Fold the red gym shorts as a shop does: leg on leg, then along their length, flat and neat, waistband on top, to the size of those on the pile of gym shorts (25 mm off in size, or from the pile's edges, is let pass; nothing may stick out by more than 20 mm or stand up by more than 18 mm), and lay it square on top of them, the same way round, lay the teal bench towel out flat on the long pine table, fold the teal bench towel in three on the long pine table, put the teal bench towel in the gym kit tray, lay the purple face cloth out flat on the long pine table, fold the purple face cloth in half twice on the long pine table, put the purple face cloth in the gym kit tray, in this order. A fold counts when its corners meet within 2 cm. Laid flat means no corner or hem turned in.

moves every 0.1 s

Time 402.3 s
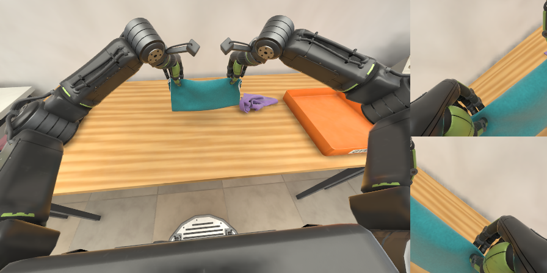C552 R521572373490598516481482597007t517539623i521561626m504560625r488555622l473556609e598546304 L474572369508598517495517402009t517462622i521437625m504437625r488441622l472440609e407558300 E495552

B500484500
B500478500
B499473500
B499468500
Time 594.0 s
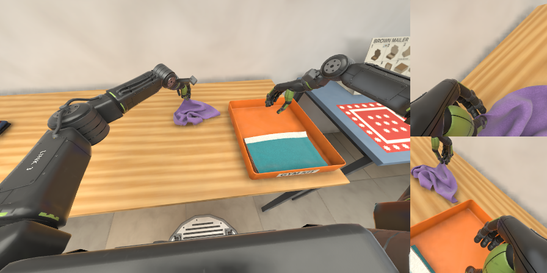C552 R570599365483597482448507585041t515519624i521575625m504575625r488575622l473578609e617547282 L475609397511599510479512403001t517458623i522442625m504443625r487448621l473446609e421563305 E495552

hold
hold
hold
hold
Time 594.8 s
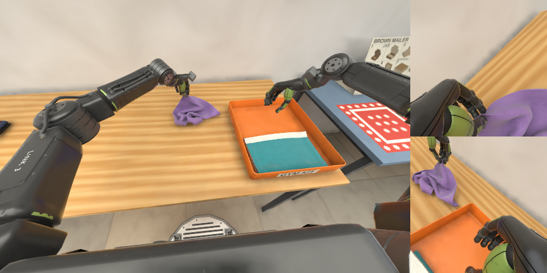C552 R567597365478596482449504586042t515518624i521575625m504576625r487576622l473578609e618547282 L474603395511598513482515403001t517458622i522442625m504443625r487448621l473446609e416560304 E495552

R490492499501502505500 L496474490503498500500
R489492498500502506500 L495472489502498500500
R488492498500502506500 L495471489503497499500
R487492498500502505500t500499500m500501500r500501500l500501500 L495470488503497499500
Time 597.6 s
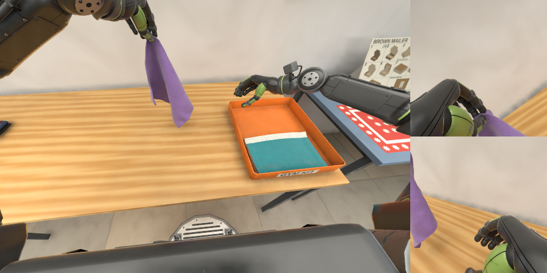C552 R531585361435576491468483593046t514516624i521578625m504578625r487578622l473580609e618549283 L460535366509588547499547412001t516458622i522441626m504443625r487448621l473446609e391534288 E495552

hold
hold
hold
hold
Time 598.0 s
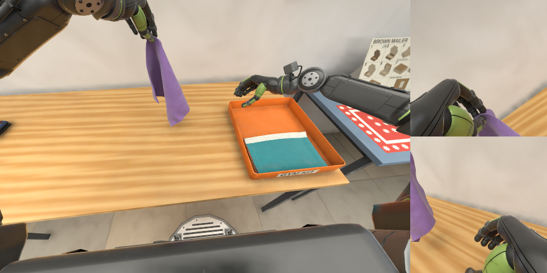C552 R531585361435576491468483593046t514516624i521578625m504578625r487578622l473580609e618549283 L460535366509588547499547412001t516458622i522441626m504443625r487448621l473446609e391534288 E495552

hold
hold
hold
hold
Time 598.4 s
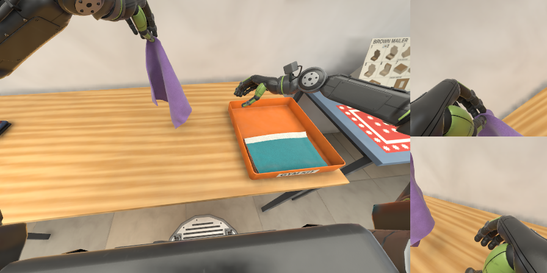C552 R531585361435576491468483593046t514516624i521578625m504578625r487578622l473580609e618549283 L460535366509588547499547412001t516458622i522441626m504443625r487448621l473446609e391534288 E495552

hold
hold
hold
hold
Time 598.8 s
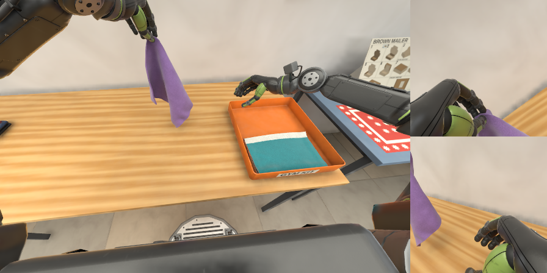C552 R531585361435576491468483593046t514516624i521578625m504578625r487578622l473580609e618549283 L460535366509588547499547412001t516458622i522441626m504443625r487448621l473446609e391534288 E495552

hold
hold
hold
hold
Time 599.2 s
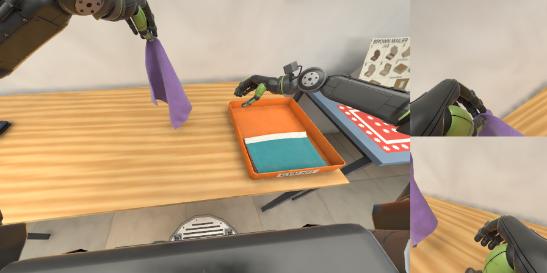C552 R531585361435576491468483593046t514516624i521578625m504578625r487578622l473580609e618549283 L460535366509588547499547412001t516458622i522441626m504443625r487448621l473446609e391534288 E495552

hold
hold
hold
hold
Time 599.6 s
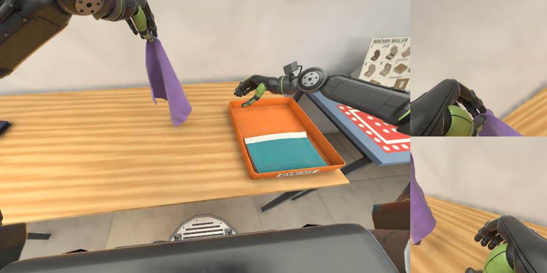C552 R531585361435576491468483593046t514516624i521578625m504578625r487578622l473580609e618549283 L460535366509588547499547412001t516458622i522441626m504443625r487448621l473446609e391534288 E495552

hold
hold
hold
hold
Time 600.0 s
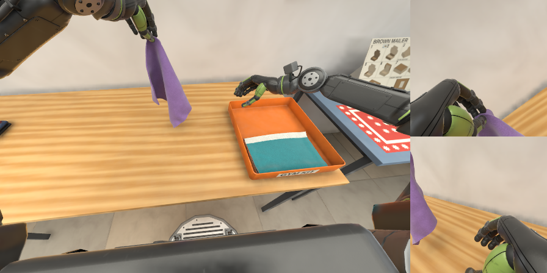C552 R531585361435576491468483593046t514516624i521578625m504578625r487578622l473580609e618549283 L460535366509588547499547412001t516458622i522441626m504443625r487448621l473446609e391534288 E495552

hold
hold
hold
hold
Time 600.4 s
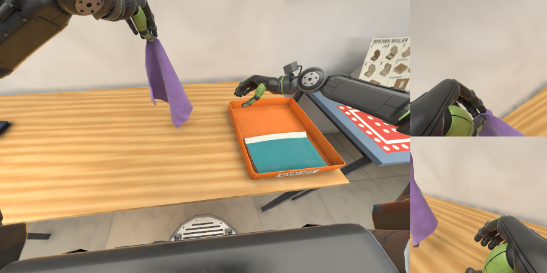C552 R531585361435576491468483593046t514516624i521578625m504578625r487578622l473580609e618549283 L460535366509588547499547412001t516458622i522441626m504443625r487448621l473446609e391534288 E495552

hold
hold
hold
hold
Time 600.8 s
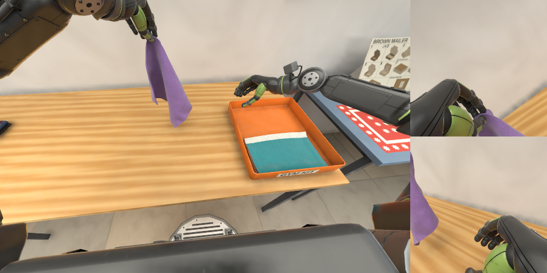C552 R531585361435576491468483593046t514516624i521578625m504578625r487578622l473580609e618549283 L460535366509588547499547412001t516458622i522441626m504443625r487448621l473446609e391534288 E495552

hold
hold
hold
hold
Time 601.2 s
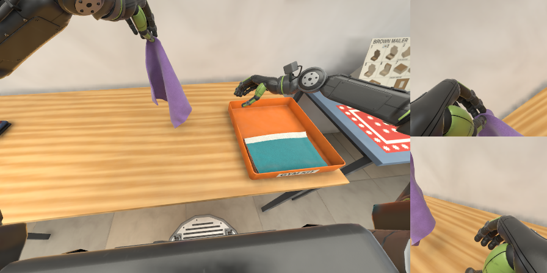C552 R531585361435576491468483593046t514516624i521578625m504578625r487578622l473580609e618549283 L460535366509588547499547412001t516458622i522441626m504443625r487448621l473446609e391534288 E495552

hold
hold
hold
hold
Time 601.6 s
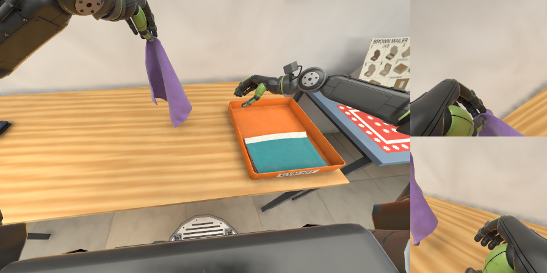C552 R531585361435576491468483593046t514516624i521578625m504578625r487578622l473580609e618549283 L460535366509588547499547412001t516458622i522441626m504443625r487448621l473446609e391534288 E495552

hold
hold
hold
hold
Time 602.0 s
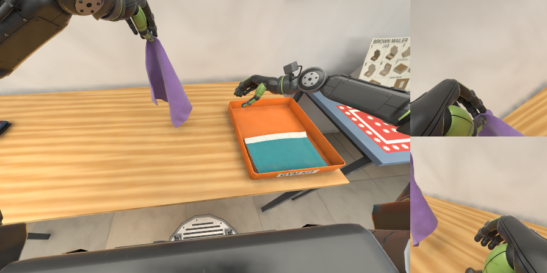C552 R531585361435576491468483593046t514516624i521578625m504578625r487578622l473580609e618549283 L460535366509588547499547412001t516458622i522441626m504443625r487448621l473446609e391534288 E495552

hold
hold
hold
hold
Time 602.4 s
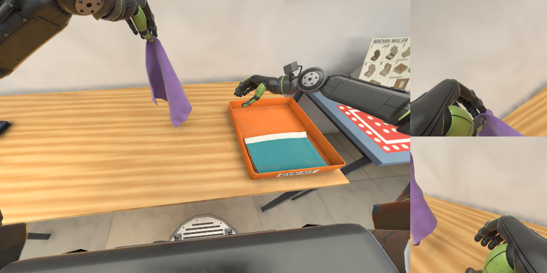C552 R531585361435576491468483593046t514516624i521578625m504578625r487578622l473580609e618549283 L460535366509588547499547412001t516458622i522441626m504443625r487448621l473446609e391534288 E495552

hold
hold
hold
hold
hold
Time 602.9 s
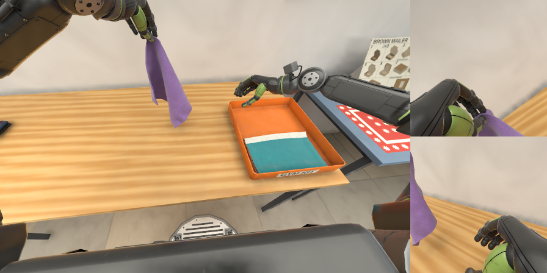C552 R531585361435576491468483593046t514516624i521578625m504578625r487578622l473580609e618549283 L460535366509588547499547412001t516458622i522441626m504443625r487448621l473446609e391534288 E495552

hold
hold
hold
hold
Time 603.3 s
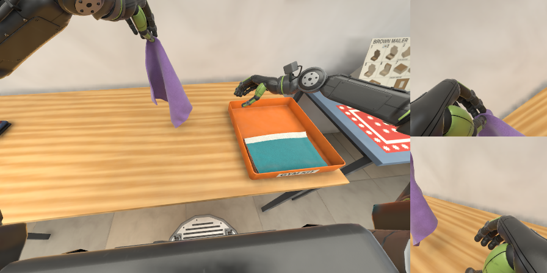C552 R531585361435576491468483593046t514516624i521578625m504578625r487578622l473580609e618549283 L460535366509588547499547412001t516458622i522441626m504443625r487448621l473446609e391534288 E495552

hold
hold
hold
hold
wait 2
